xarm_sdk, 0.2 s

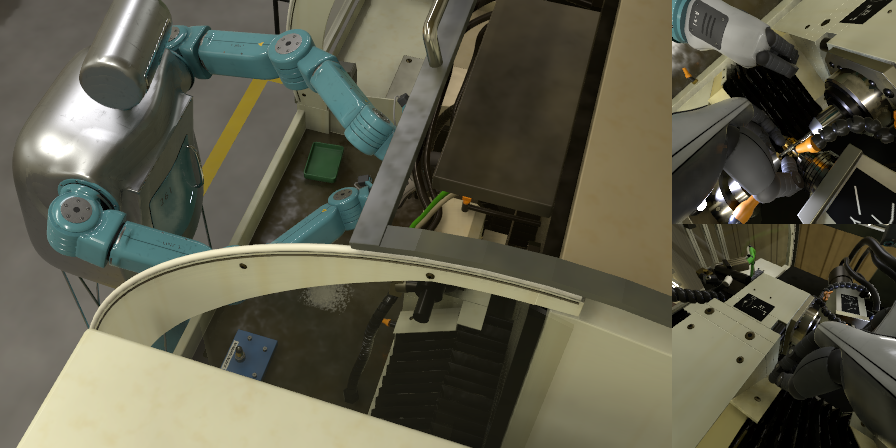R 705 126 288, 85 39 -34, 31 14 94, 0, tips 13 49 121, 21 46 124, 4 49 125. L 745 39 404, 100 8 0, 0 0 100, 10, tips 17 -29 106, 18 -65 108, 6 -43 74. Base. Camera 810 -1057 1666, -17 58 -79, 96 29 0
right.set_servo_cartesian([704.6, 126.3, 288.1, 109.9, 0.1, 114.7])
right.set_gripper_position(0)
right.move_thumb(13.0, 49.1, 121.2)
right.move_index(21.4, 45.7, 123.6)
right.move_middle(3.8, 49.4, 124.5)
left.set_servo_cartesian([744.8, 39.4, 404.3, 90.2, 0.1, 94.6])
left.set_gripper_position(87)
left.move_thumb(17.5, -29.1, 106.1)
left.move_index(17.6, -64.6, 108.1)
left.move_middle(6.4, -43.1, 74.2)
base.move(0.0, 0.0, 0.0)

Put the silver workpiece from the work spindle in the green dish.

right.set_servo_cartesian([704.5, 126.7, 287.7, 110.0, 0.1, 114.7])
right.set_gripper_position(1)
right.move_thumb(15.7, 49.6, 121.2)
right.move_index(20.5, 44.0, 122.5)
right.move_middle(4.0, 47.5, 124.3)
left.set_servo_cartesian([745.4, 39.4, 404.4, 90.1, 0.1, 94.6])
left.set_gripper_position(43)
left.move_thumb(17.5, -34.1, 107.1)
left.move_index(17.6, -59.6, 108.1)
left.move_middle(5.6, -43.2, 74.0)
base.move(0.0, -0.1, 0.0)
